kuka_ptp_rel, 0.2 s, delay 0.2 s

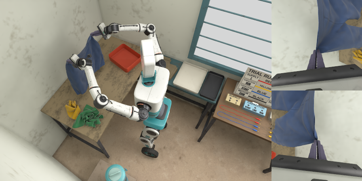R joints -44 131 67 87 80 -54 -37, 678 -300 1341, 88 2 -47, 47 -16 87, 4. L joints 121 14 -97 65 -104 55 -38, 728 29 1342, 86 -21 -47, -47 3 -88, 3. Torso joints 404. Base. Camera -177 820 2596, 21 -48 -85, -94 -33 -4

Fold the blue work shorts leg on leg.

R: GRIP(0.0)
L: GRIP(0.0)
